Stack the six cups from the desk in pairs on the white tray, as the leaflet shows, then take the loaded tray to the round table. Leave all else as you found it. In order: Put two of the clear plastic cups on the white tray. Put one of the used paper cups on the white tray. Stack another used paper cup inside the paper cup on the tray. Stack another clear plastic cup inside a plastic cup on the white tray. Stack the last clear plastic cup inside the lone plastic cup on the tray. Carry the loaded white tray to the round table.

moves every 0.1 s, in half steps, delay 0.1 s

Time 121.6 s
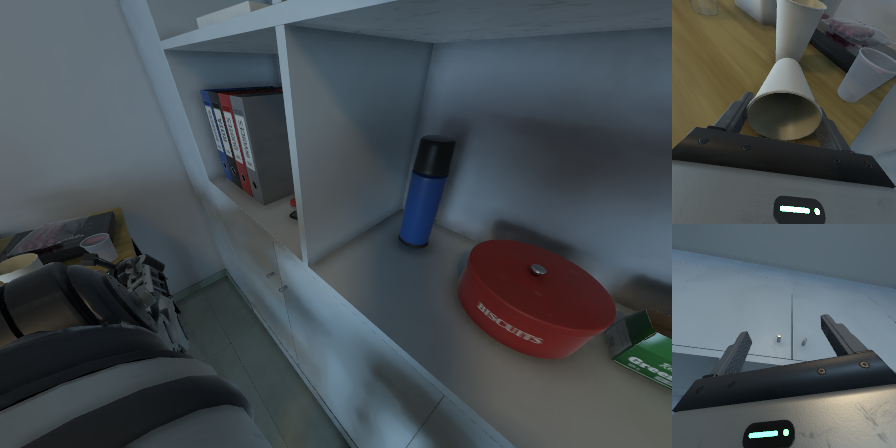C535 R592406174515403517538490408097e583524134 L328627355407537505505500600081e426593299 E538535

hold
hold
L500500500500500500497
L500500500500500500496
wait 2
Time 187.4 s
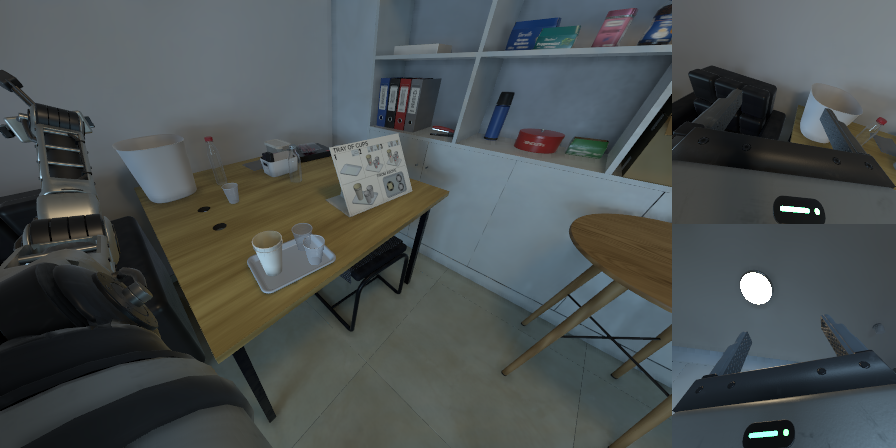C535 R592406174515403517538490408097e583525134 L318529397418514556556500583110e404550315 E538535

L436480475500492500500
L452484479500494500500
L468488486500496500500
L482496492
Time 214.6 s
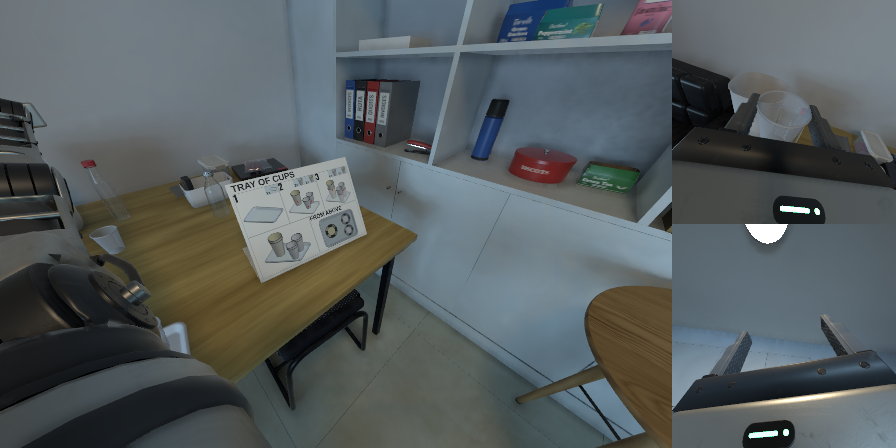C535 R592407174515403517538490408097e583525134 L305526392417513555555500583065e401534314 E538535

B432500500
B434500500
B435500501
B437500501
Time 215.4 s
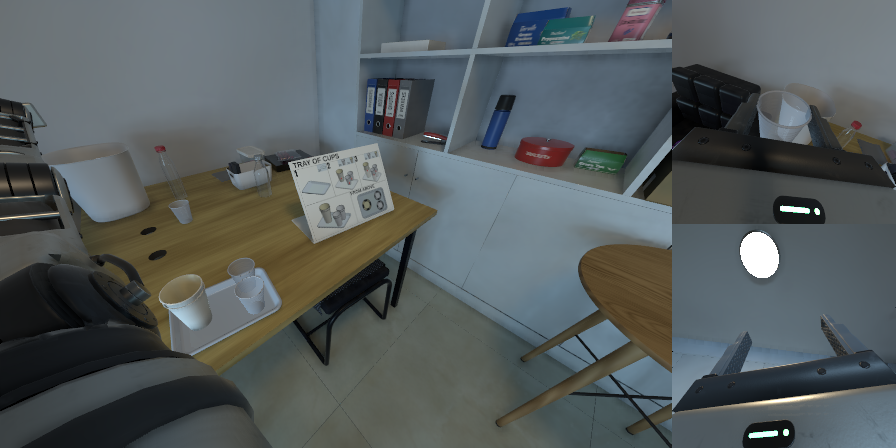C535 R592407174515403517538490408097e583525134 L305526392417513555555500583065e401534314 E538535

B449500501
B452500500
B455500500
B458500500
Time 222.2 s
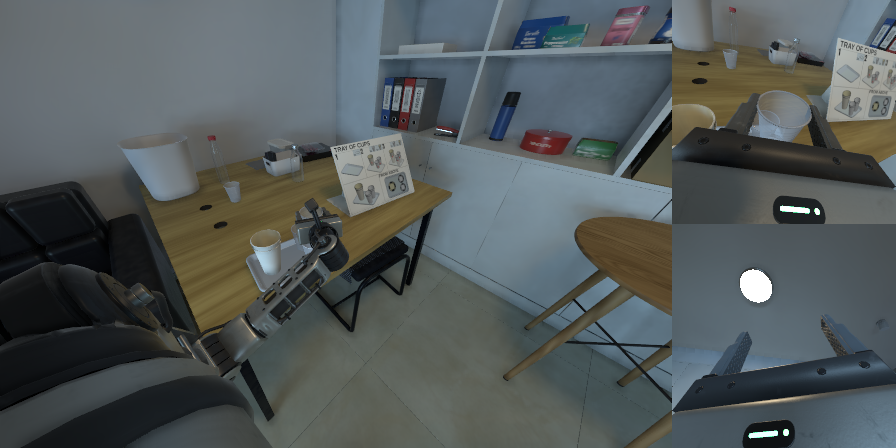C535 R592407174515403517538490408097e583525134 L482589392470513595595500530065e447603294 E538535

L500506500
hold
hold
L500506502
L500512502
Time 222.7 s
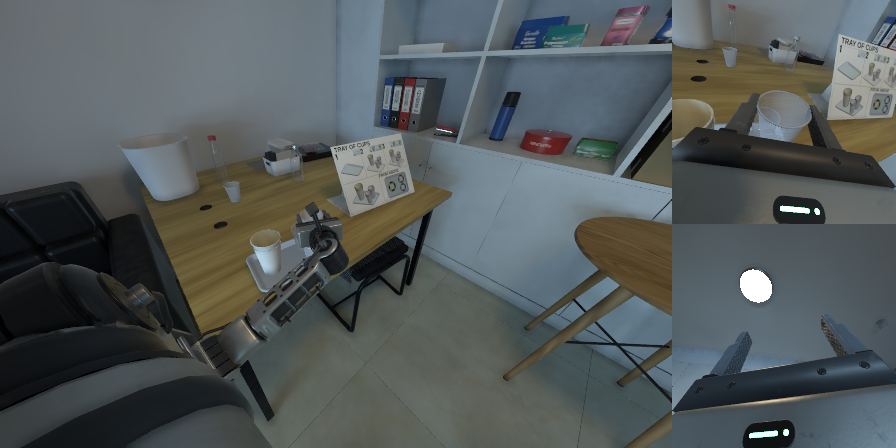C535 R592407174515403517538490408097e583525134 L482590392470513595595500530065e447603293 E538535

L498518500
L498522498
L500530498
L500534500
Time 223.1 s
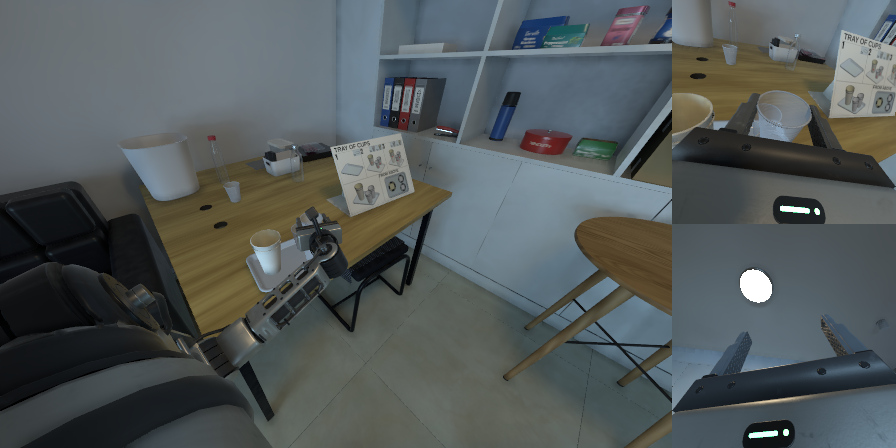C535 R592407174515403517538490408097e583525134 L482595392470513595595500530065e447603292 E538535

L500536500
L500536498
L498532498
L498526500
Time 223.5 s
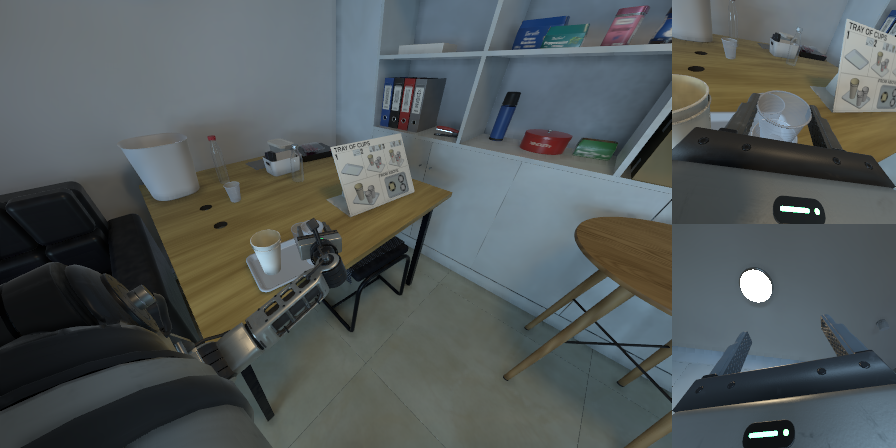C535 R592407174515403517538490408097e583525134 L481602392470513595595500530065e446604290 E538535

L500520502
L502514502
L500508500
hold
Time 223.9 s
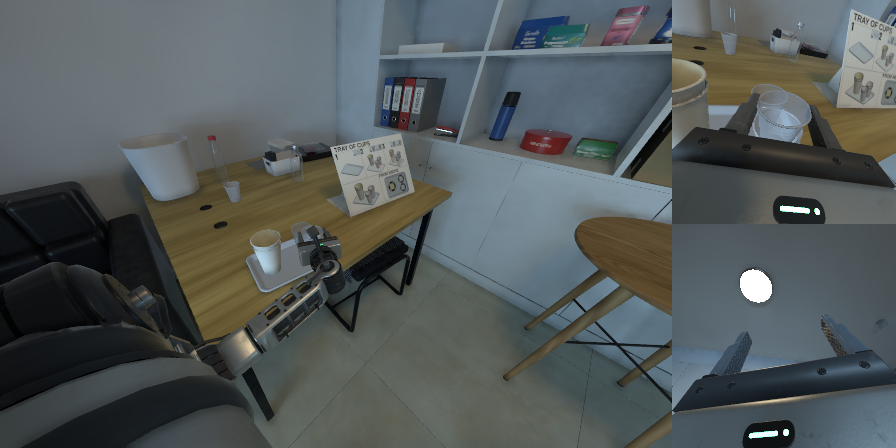C535 R592407174515403517538490408097e583525134 L481607392470513595595500530065e446604290 E538535

hold
L500498500
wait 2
L500502500
L500506500
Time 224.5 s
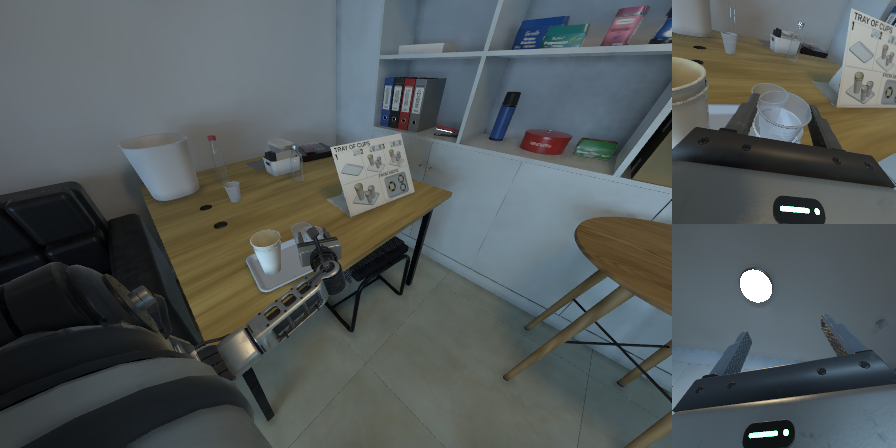C535 R592407174515403517538490408097e583525134 L481607392470513595595500530065e446604290 E538535

L500508500
L500508500
L500508500
L500510500
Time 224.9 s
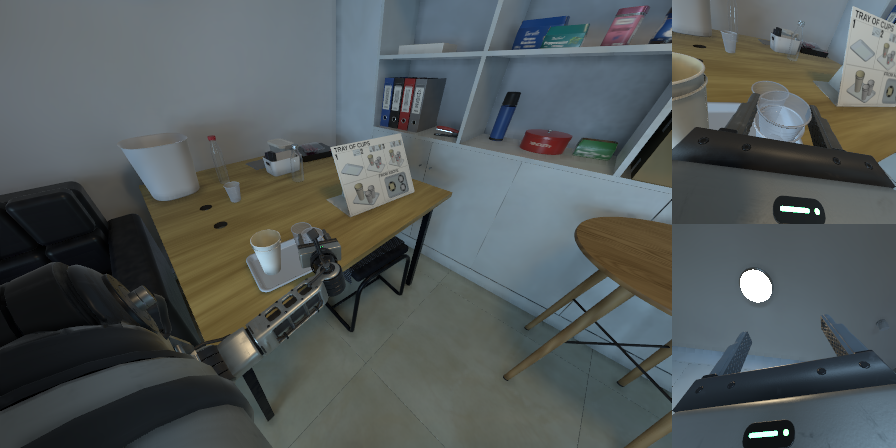C535 R592407174515403517538490408097e583525134 L481608392470513595595500530065e446604290 E538535

L500510500
L500508500
L500508500
L500500500
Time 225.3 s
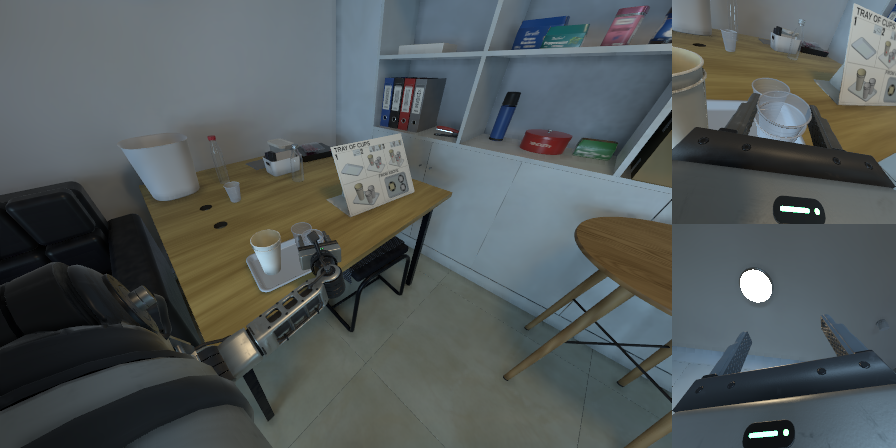C535 R592407174515403517538490408097e583525134 L481610392470513595595500530065e446604290 E538535

hold
hold
hold
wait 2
L500500500500500500534
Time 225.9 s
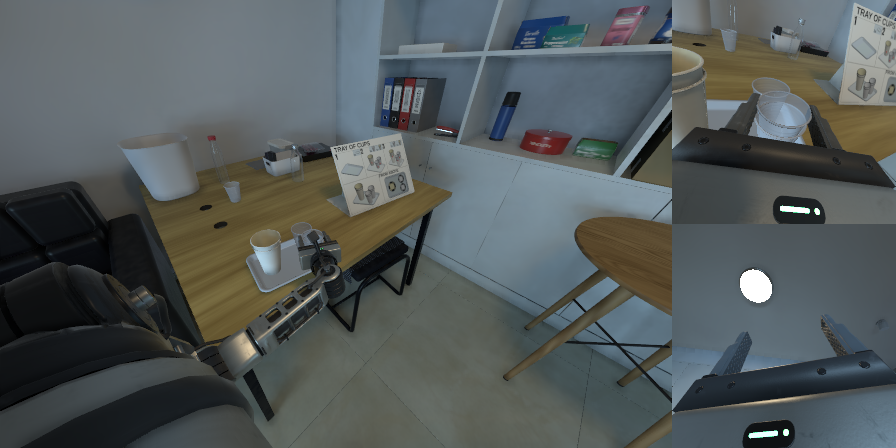C535 R592407174515403517538490408097e583525134 L481610392470513595595500530065e446604289 E538535

hold
hold
hold
hold
L500494496
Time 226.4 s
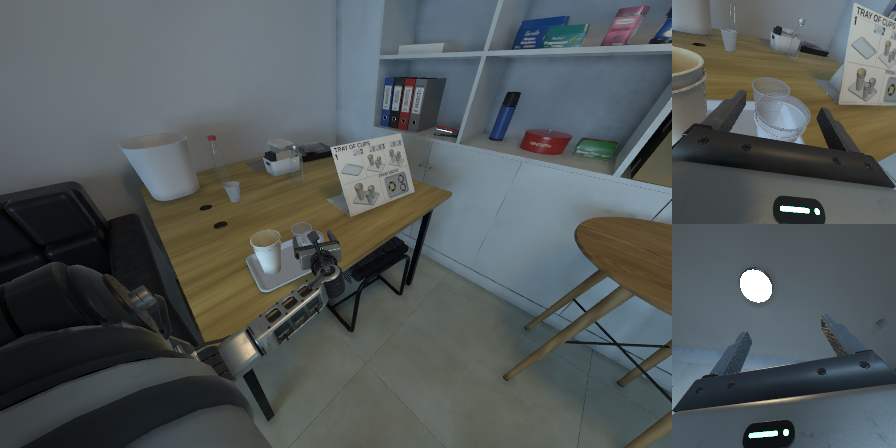C535 R592407174515403517538490408097e583525134 L481610392470513595595500530099e446604289 E538535

L502490490
L504484486
L506480482
L508474474
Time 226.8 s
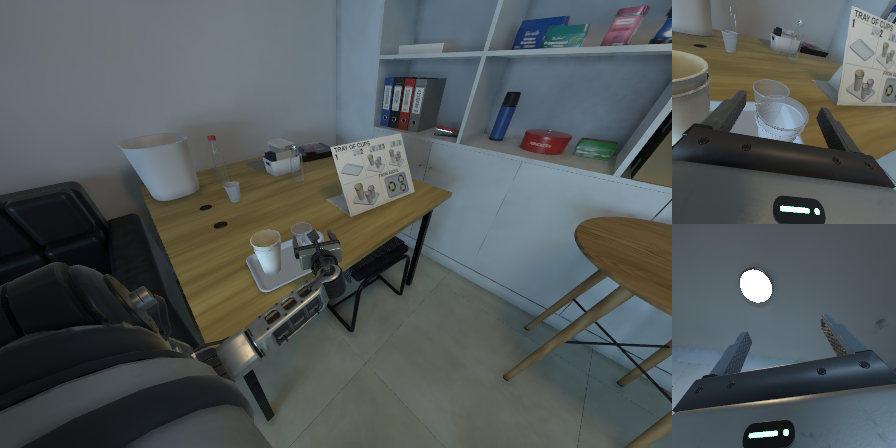C535 R592407174515403517538490408097e583525134 L482607390470513595595500530099e446605288 E538535

L510468470
L510470472
L508476478
L506482484
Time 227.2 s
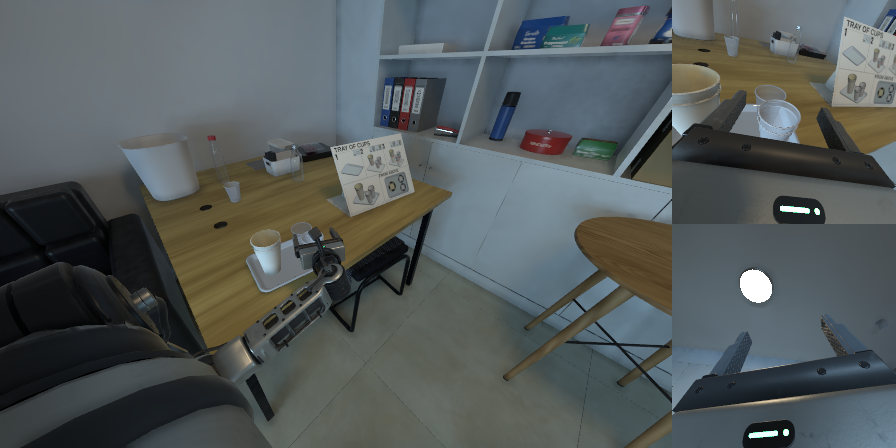C535 R592407174515403517538490408097e583525134 L484601384470513595595500530099e446605286 E538535

L504488488
L502494494
hold
L500500500
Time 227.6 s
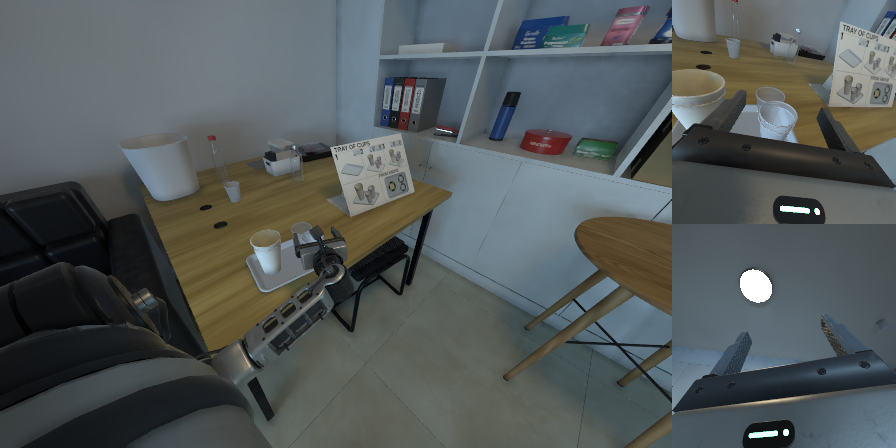C535 R592407174515403517538490408097e583525134 L485598382470513595595500530099e446606285 E538535

hold
L500498500
L500490500
L500480500498500498500
L498466502496500498500
L498454500494500498500
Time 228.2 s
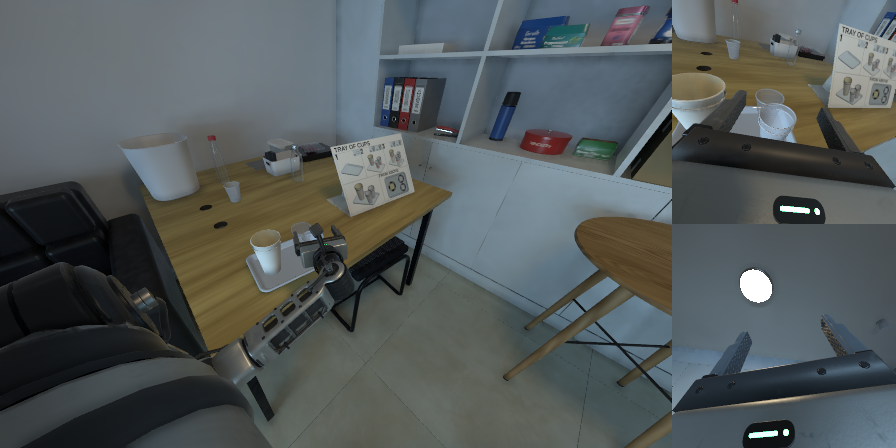C535 R592407174515403517538490408097e583525134 L485595382470514594595500530099e447605286 E538535

L500448500492498498500
L500450500490498498500
L500462502488500496500
L500476506486502496500
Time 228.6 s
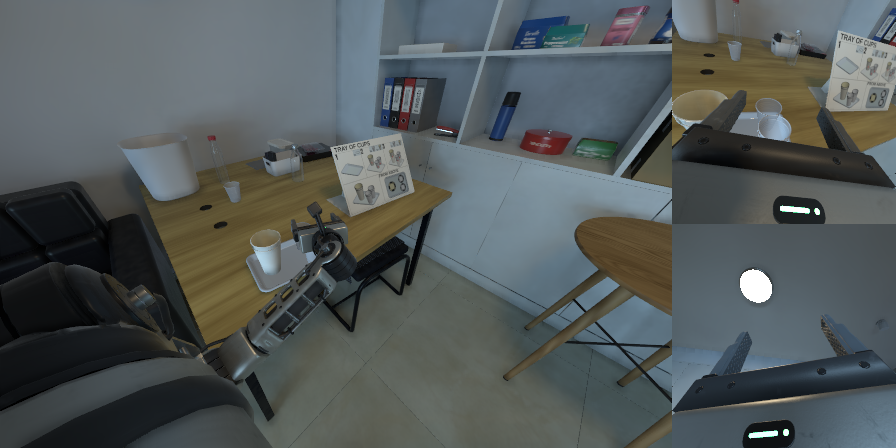C535 R592407174515403517538490408097e583525134 L484584382470521593595500531099e451605291 E538535

L500484514486504496500
L500486520486506496500
L498486528484504496500
L498488536484504498500
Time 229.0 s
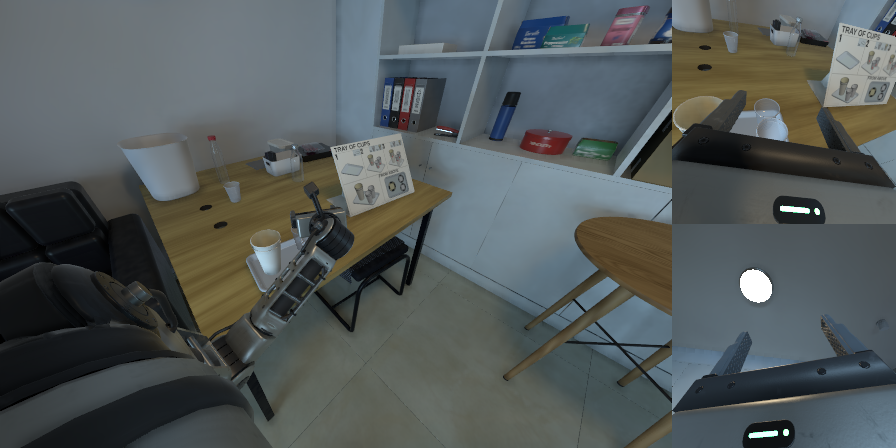C535 R592407174515403517538490408097e583525134 L484581385474532591596500528099e454602297 E538535

L497488544484504496500
L495490550484504496500
L497492558484504496500
L497492564484504496500
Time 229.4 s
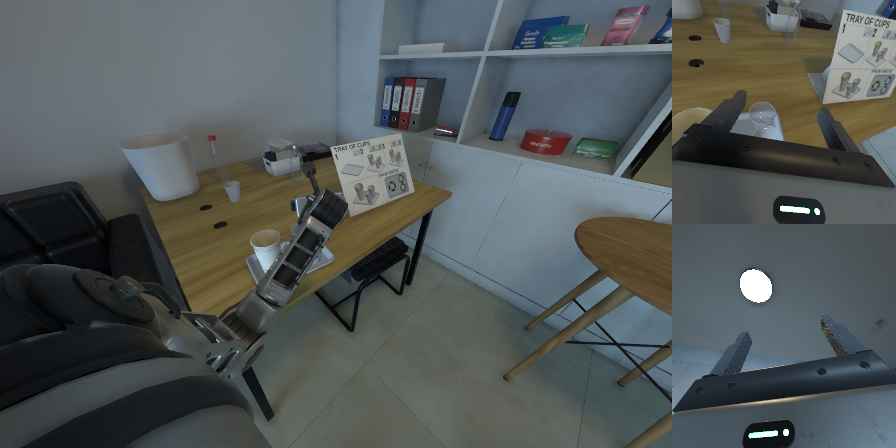C535 R592407174515403517538490408097e583525134 L484578396477544587597501525099e458597307 E538535

L495492570484506496500
L493492576486506496500
L493494584486504496500e523450554
L493498590484504496500
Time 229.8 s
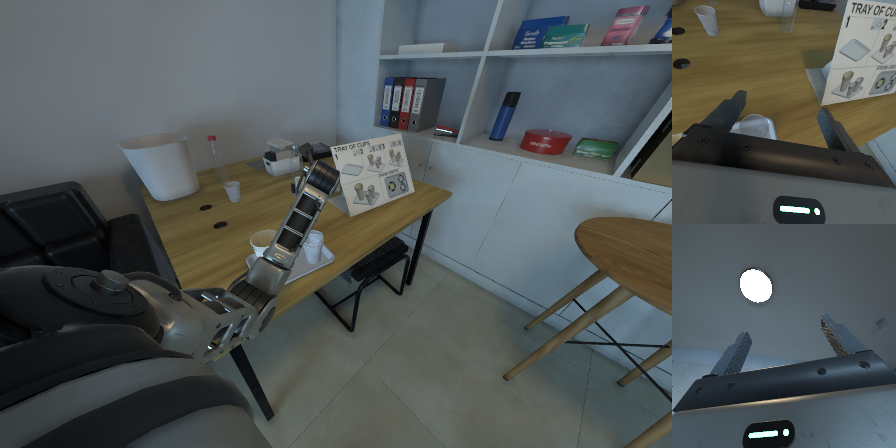C535 R592407174515403517538490408097e583525134 L483577412482555581598501521099e463587319 E538535

L493498596484504496500
L491498598486504496500
L491500588488504498500
L493502576490504498500
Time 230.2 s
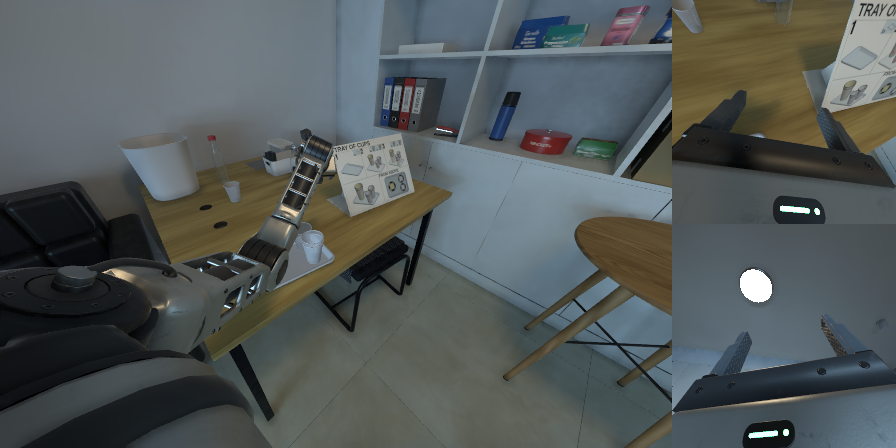C535 R592407174515403517538490408097e583525134 L481576433486565574598501519099e467569332 E538535

L495502558494504498500
L497500542496502498500
L498500522
hold
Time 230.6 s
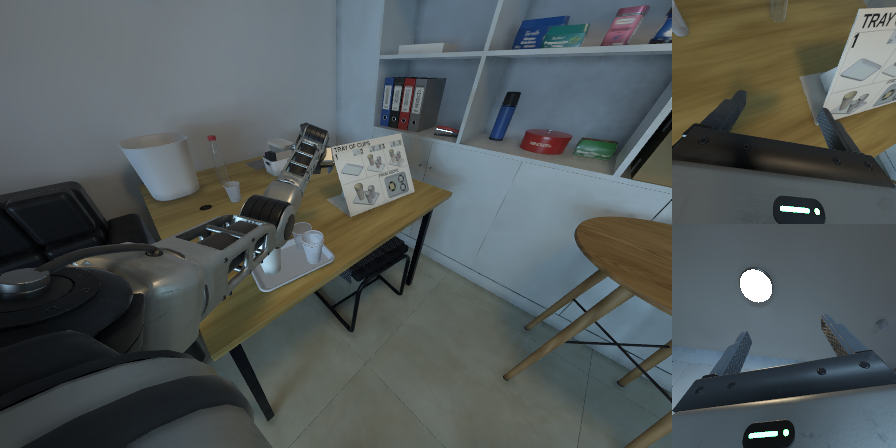C535 R592407174515403517538490408097e583525134 L480576445488570571599500517099e470554337 E538535

L500502502
hold
hold
hold
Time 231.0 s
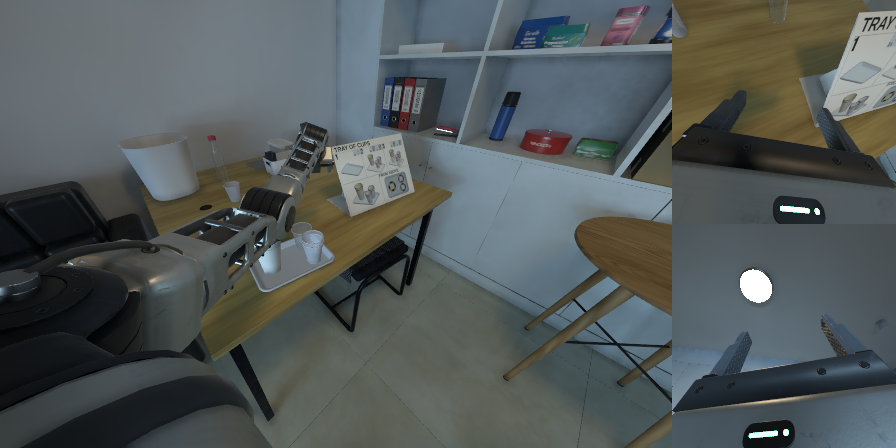C535 R592407174515403517538490408097e583525134 L480577445488569571599500517099e470554337 E538535

R500508500e500508500 L500508500e504508500
R500524500e500524500 L500524500e504524500
R500540500e500540500 L502540500e500538500
R500550500e500548500 L500550500e500544500
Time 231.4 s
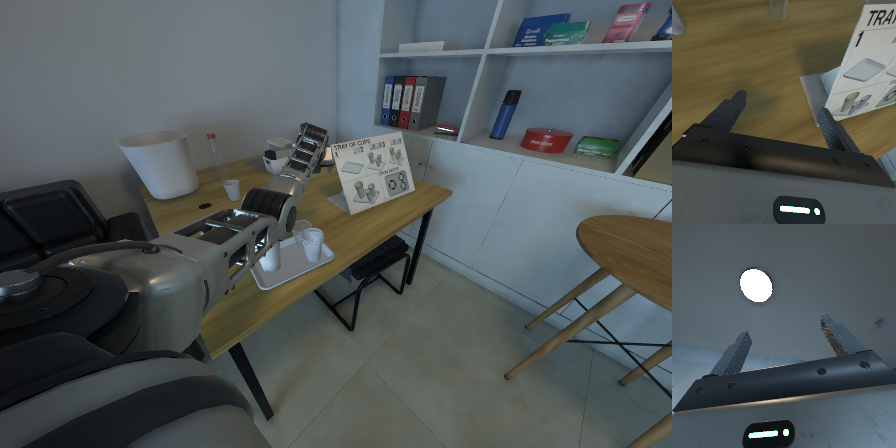C535 R592407174515403517538490408097e583525134 L480577445488569571599500516099e471554337 E538535

R500548500e500548500 L500550500e500544498
R500542500e500542500 L500542500e500540500
R500534500e500534500 L500534500e500536500
R500520500e498522502 L500520500e500528502
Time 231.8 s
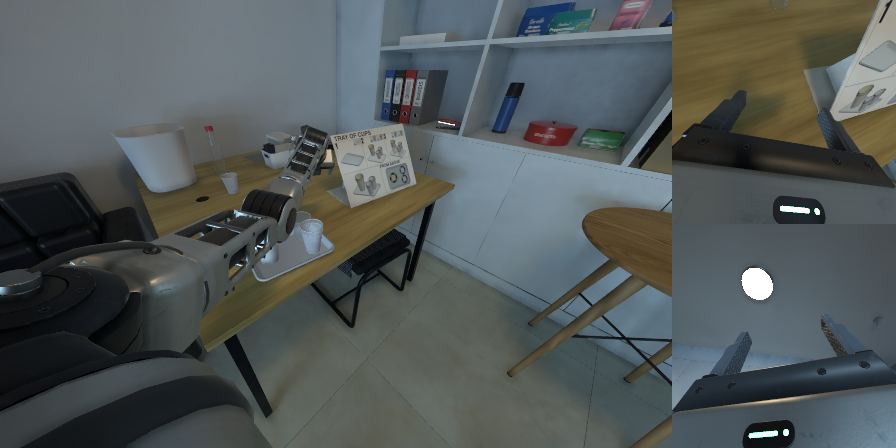C535 R592408174515403517538490408097e583527134 L480579445488569571599500517099e471555337 E538535

hold
hold
hold
hold
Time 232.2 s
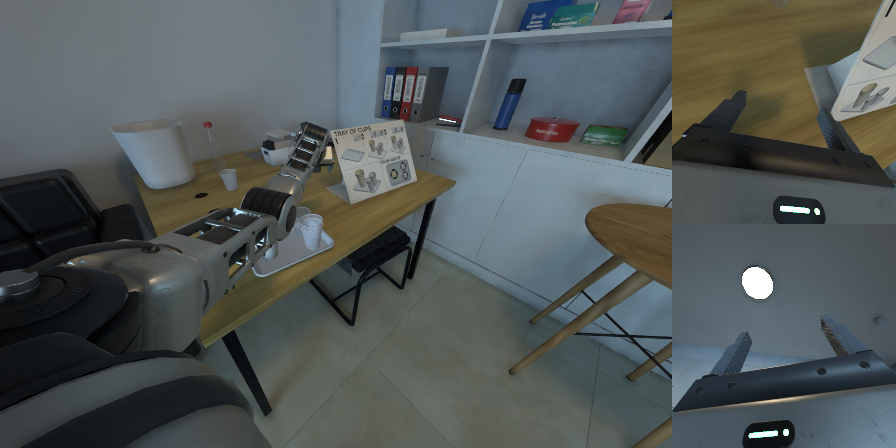C535 R592407174515403517538490408097e583525134 L480577445488569571599500517099e471554337 E538535

hold
B503500503
B512500513
B525501527
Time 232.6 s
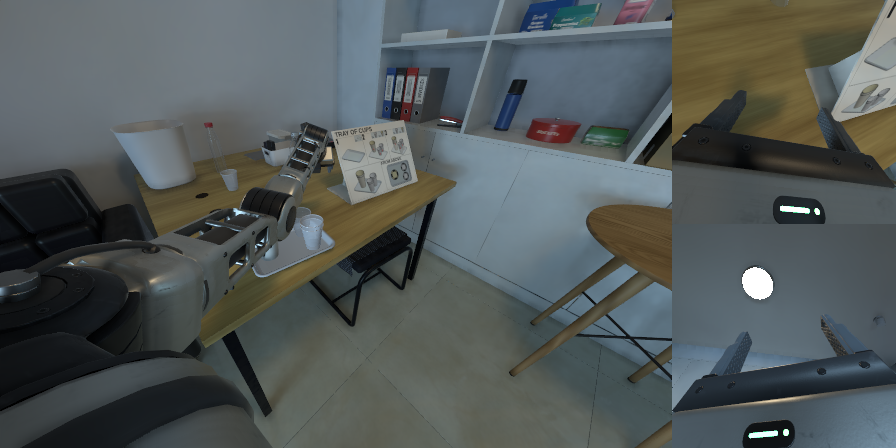C535 R592407174515403517538490408097e583525134 L480576445488569571599500517099e471554338 E538535

L498504502 B538501541
R504500508 B549502552
L498502502 B556503560
L498502502 B560504565
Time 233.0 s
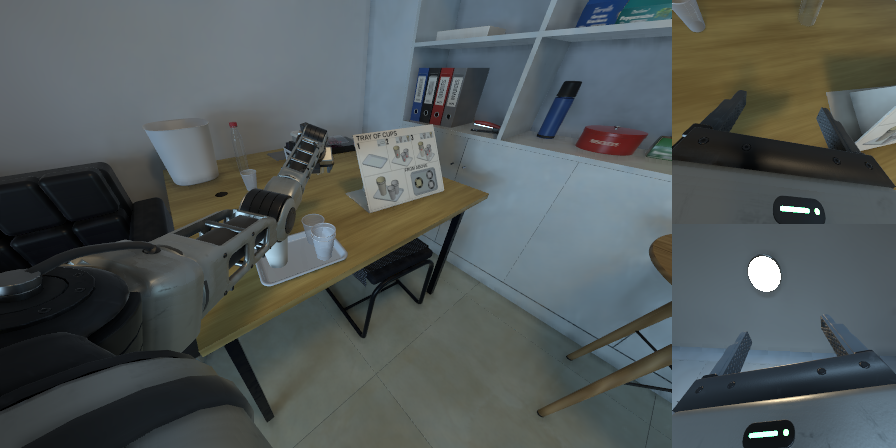C535 R593407174515403517538490408097e583525134 L480577445488569571599500517099e470555337 E538535

R498500504 B560504566
B559503564
B554503559
B546503551
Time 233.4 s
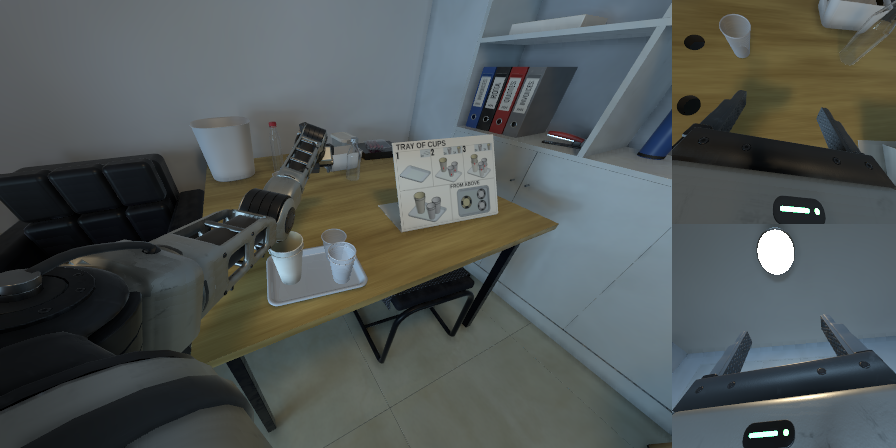C535 R593407175515403517538490408097e583525134 L479577445488569571599500517099e470555337 E538535

B536502540
L500498498 B525501527
L504496498 B512500513
R499500494 L504496498 B506500507
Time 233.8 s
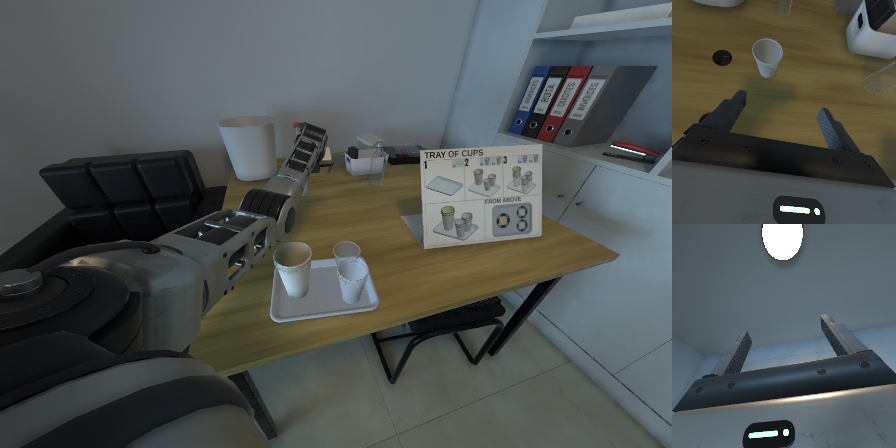C535 R593407175515403517538490408097e583525134 L480577445488569571599500517099e470555337 E538535

R496500492 L502496498500500500500 B513500512
B527500524
L500508504 B540501536
B550502545
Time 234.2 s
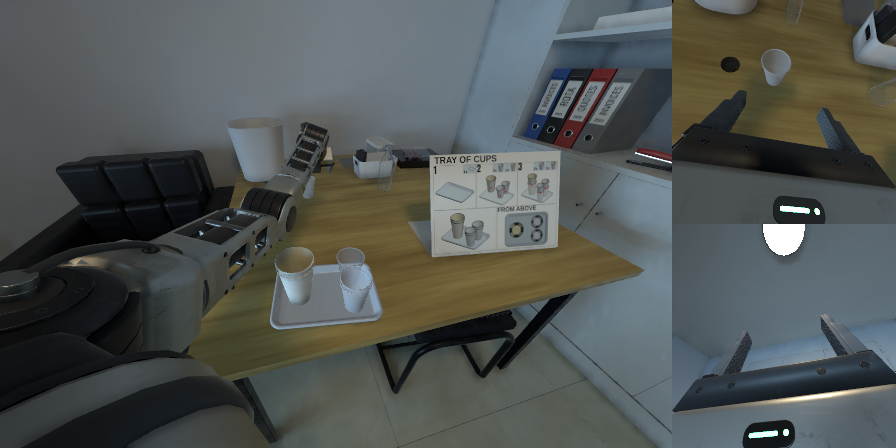C535 R592407174515403517538490408097e582525134 L480577445488569571599500516099e470554337 E538535

R500500504 L496502500 B557502551
B561503555
L500502502 B562503556
B560503554
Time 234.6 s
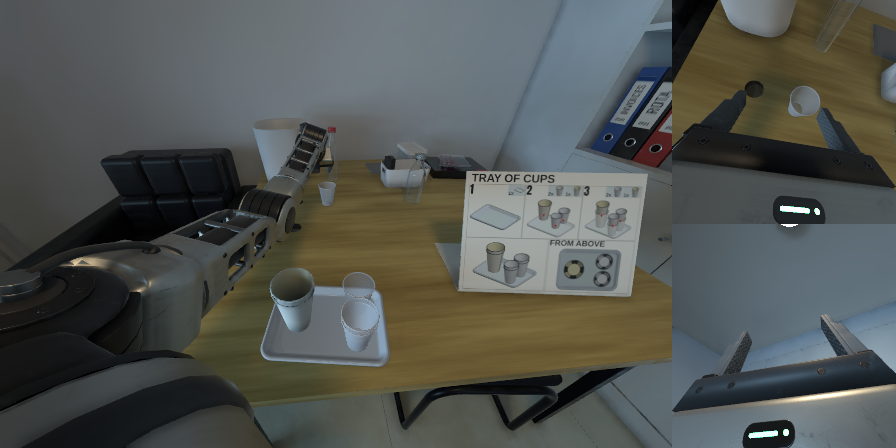C535 R593407175515403517538490408097e583525134 L479577445488569571599500516099e470555337 E538535

B555503550
B547502543
B537501534
B526501524
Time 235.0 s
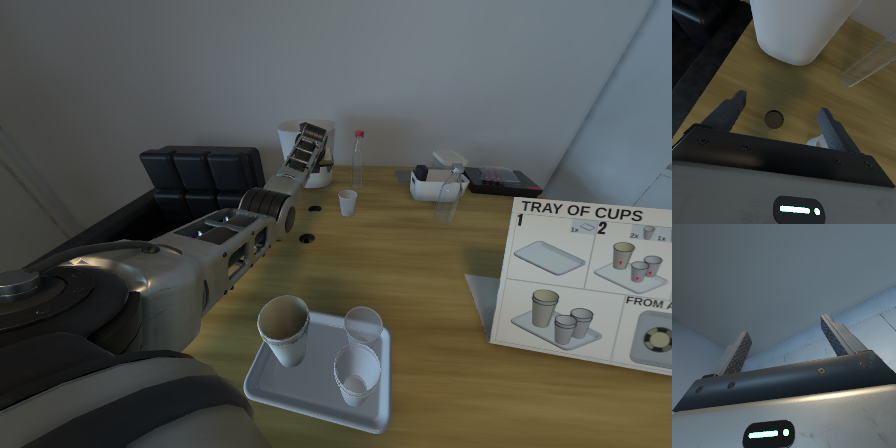C535 R593407175515403517538490408097e583525134 L479577445488569571599500516099e470554337 E538535

L502496498 B513501512
R496498494 L502498498
R496500492
hold
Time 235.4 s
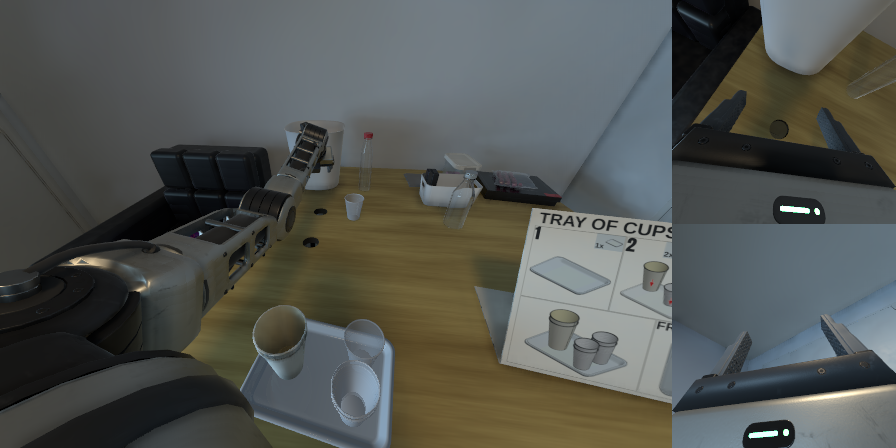C535 R592407174515403517538490408097e583525134 L480577445488569571599500516099e471554337 E538535

L502502502
hold
hold
hold
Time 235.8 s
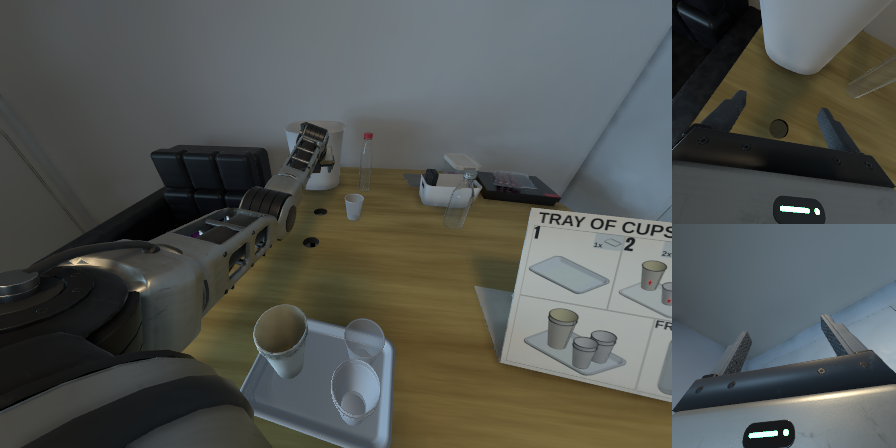C535 R592407174515403517538490408097e583525134 L480577445488569571599500516099e471554337 E538535

L502500500
L508502498500502500500
L518506496500504500500
L530510494500506500500
L540510493500508500500
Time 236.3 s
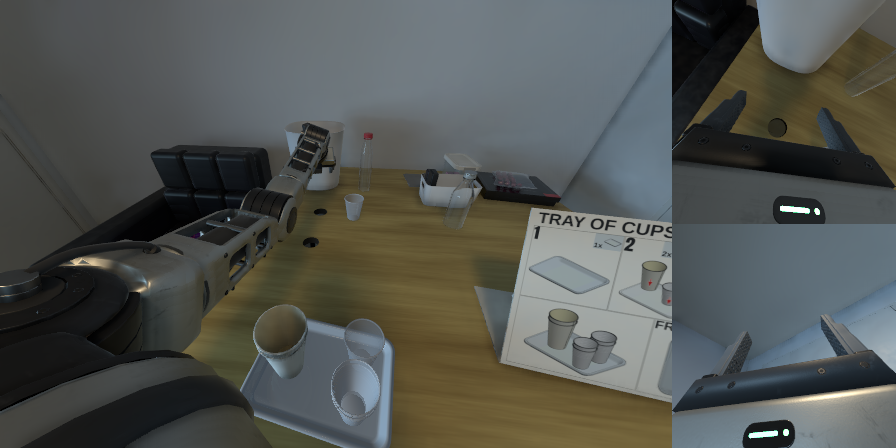C535 R592407174515403517538490408097e583525134 L483578444490569571599500514099e472555337 E538535

L550514489500510500500
L560518487500512500500
L562518487500514500500
L564516485500514500500
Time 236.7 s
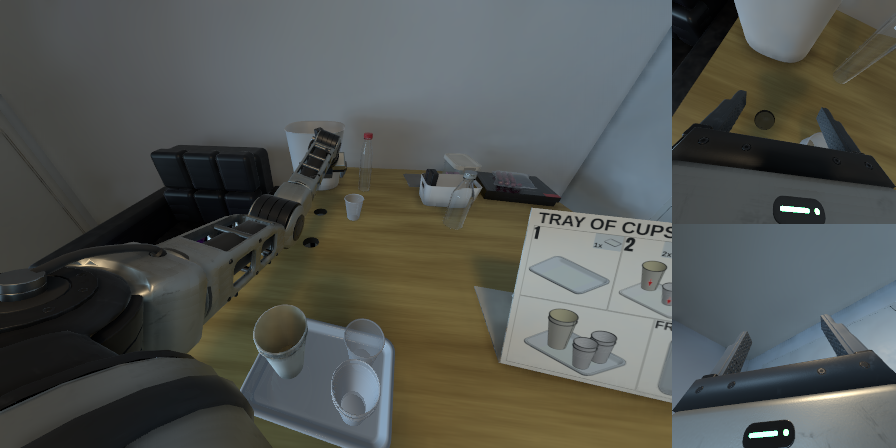C535 R592407174515403517538490408097e583525134 L495581442496569572600500506099e476558335 E538535

L568516481500514500500
L572516477500514500500
L566518477500512500500
L556520481500512500500
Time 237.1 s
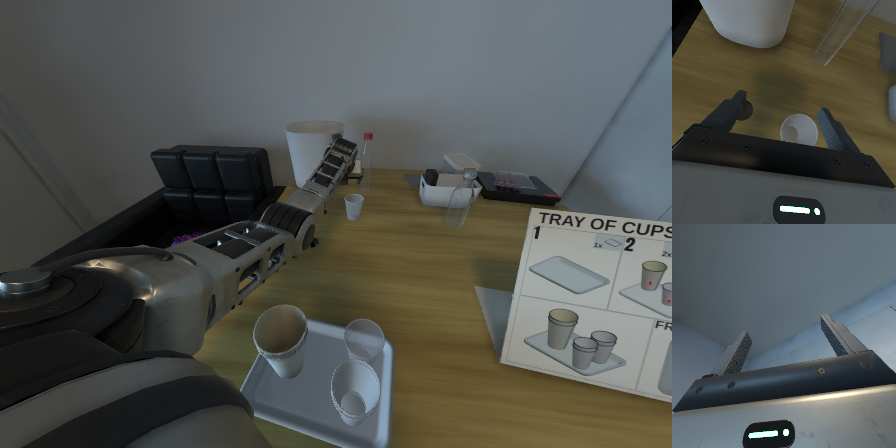C535 R592407174515403517538490408097e583525134 L510585437503569572600500496099e481561332 E538535

L534524488500510500500
L514528496
L504528498500502500500
L500524498
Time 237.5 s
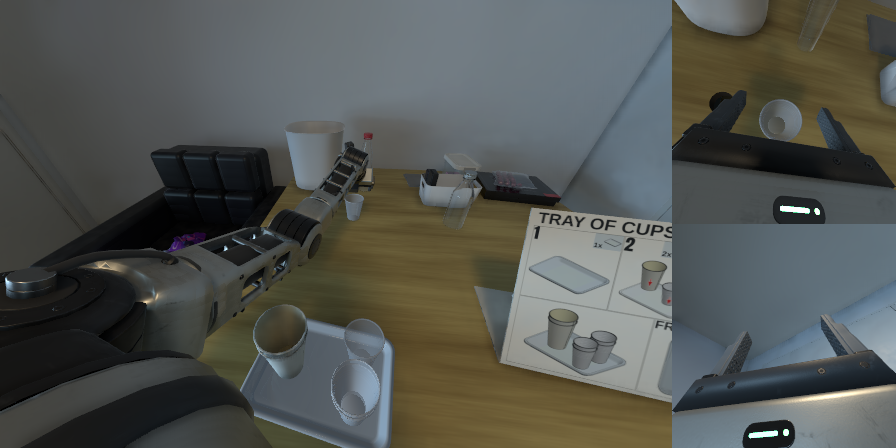C535 R592407174515403517538490408097e583525134 L516590435507569572600500490099e482563331 E538535

L500514500
hold
hold
hold
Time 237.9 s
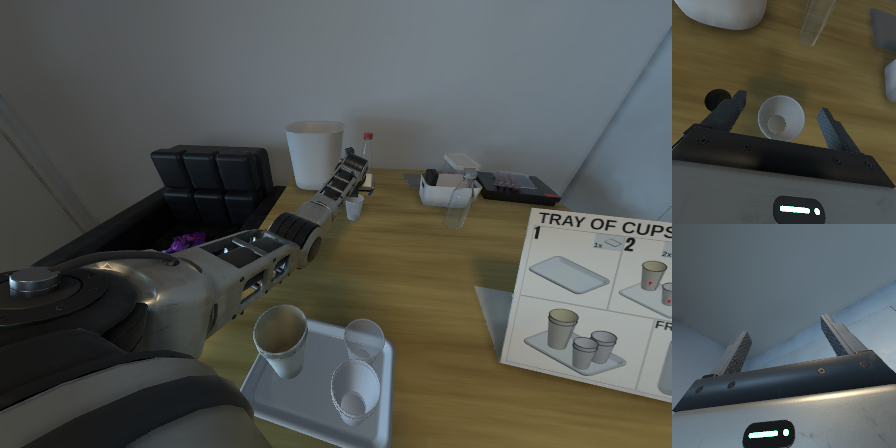C535 R592407174515403517538490408097e583525134 L516593435507569572599500490099e482564331 E538535

L500504498
L500512498
L500520498
L500522498
L502524498500500498500
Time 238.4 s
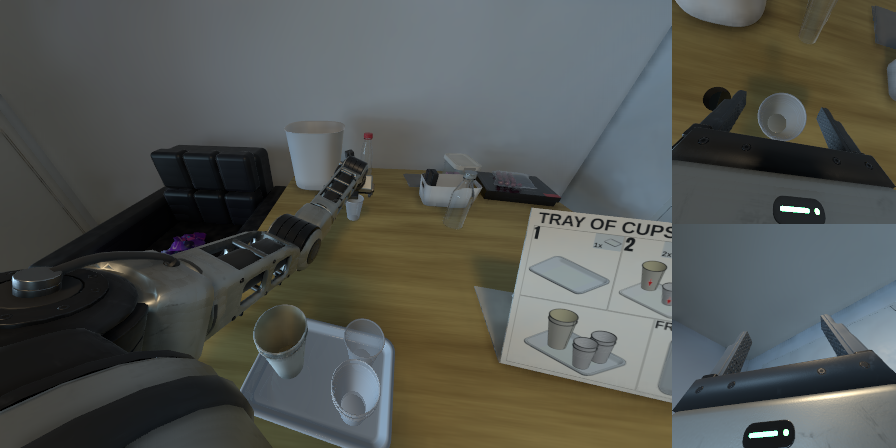C535 R592407174515403517538490408097e583525134 L516596434507569572599500490099e482566330 E538535

L502524498
L500518498
L500512498
L500506498
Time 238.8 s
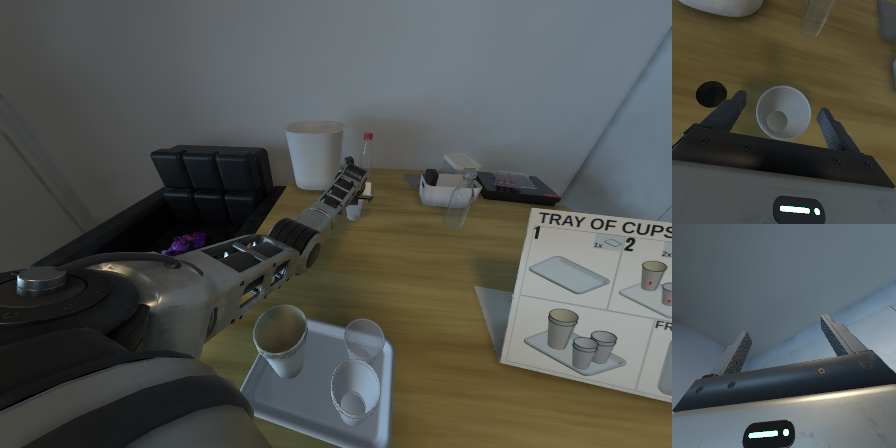C535 R592407174515403517538490408097e583525134 L517600434508569572599499490099e481567330 E538535

hold
hold
L500500500500500500497
L500500500500500500496
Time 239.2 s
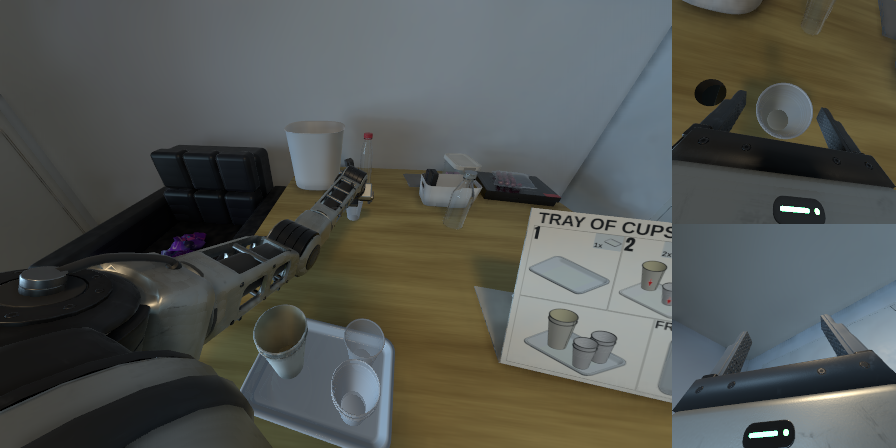C535 R592407174515403517538490408097e583525134 L517601434508569572599499490099e481567329 E538535

hold
L500500500500500500497
hold
L500498500500500500497
